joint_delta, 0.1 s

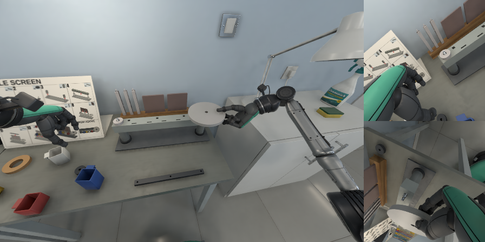R joints 37 46 -5 93 97 -89 120, 551 -228 183, 23 97 0, 0 0 -100, 6, tips 16 31 125, 25 51 126, 5 52 125, -10 43 56, -22 42 51. L joints 52 87 -32 128 71 -66 43, 482 297 195, 0 -7 -100, -100 2 0, 33, tips 15 -14 125, 15 -81 125, 6 -43 75, -9 -40 66, -21 -39 59. Torso joints 181. Base. Head -8 30. Camera 179 -13 492, 74 -12 -67, -14 -99 3

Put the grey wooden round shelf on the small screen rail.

R560479466427484491473494t509538482i492478489m501488493r500500500l501499501 L500501500500501501500499t501500500i500500500m499500500l500500500
